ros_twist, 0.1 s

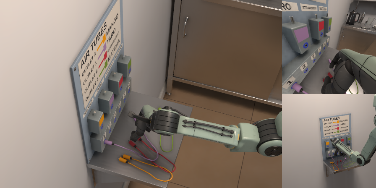R 704 83 81, 43 18 -88, 10 -98 -15, 20, tips 22 29 128, 23 83 130, 8 53 89, -13 49 79. Camera 420 879 1291, 20 -61 -77, -94 -33 1

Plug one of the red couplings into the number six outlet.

twist: {linear: {x: -0.038, y: -0.065, z: -0.101}, angular: {x: -0.04, y: -0.10, z: 0.22}}
gripper: {position: 0.020}
thumb: {thumb_x: 0.000, thumb_y: 0.000, thumb_z: 0.000}
index: {index_x: 0.000, index_y: 0.000, index_z: 0.000}
middle: {middle_x: 0.000, middle_y: 0.000, middle_z: 0.000}
ring: {ring_x: 0.000, ring_y: 0.000, ring_z: 0.000}
